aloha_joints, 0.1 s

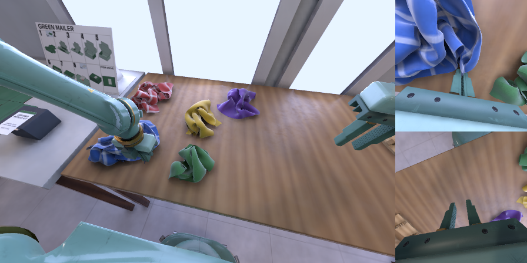R joints 142 62 -109 123 -105 113 -153, 425 -273 212, 0 0 -100, 10 99 0, 24. L joints -40 134 31 137 100 -60 98, 376 239 24, 0 0 -100, 1 -100 0, 3. Torso joints 205. Base. Head 12 52. Camera 201 16 450, 60 13 -79, 21 -98 0
[-0.697, 2.343, 0.543, 2.397, 1.745, -1.050, 1.706, 0.02, 2.473, 1.087, -1.910, 2.151, -1.841, 1.970, -2.662, 0.22, 0.205, 0.000, 0.000, 0.000, 0.208, 0.906]

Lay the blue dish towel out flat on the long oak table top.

[-0.590, 2.316, 0.544, 2.406, 1.883, -1.098, 1.631, 0.01, 2.470, 1.086, -1.911, 2.151, -1.841, 1.967, -2.661, 0.22, 0.206, 0.000, 0.000, 0.000, 0.210, 0.906]
